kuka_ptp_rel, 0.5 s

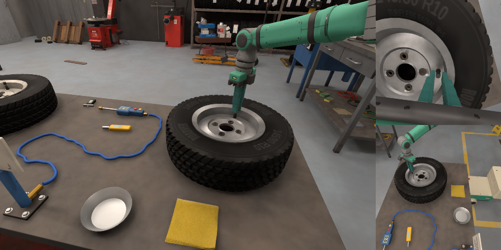R joints -3 79 -102 40 92 -74 166, 772 296 145, 0 0 -100, 85 -52 0, 18. Camera 16 371 535, 82 15 -55, 19 -98 2

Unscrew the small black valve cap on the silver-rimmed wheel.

PTP_REL {A1 0.10, A2 0.03, A3 -0.07, A4 0.43, A5 -0.34, A6 0.13, A7 -0.47}
GRIP(0.0)
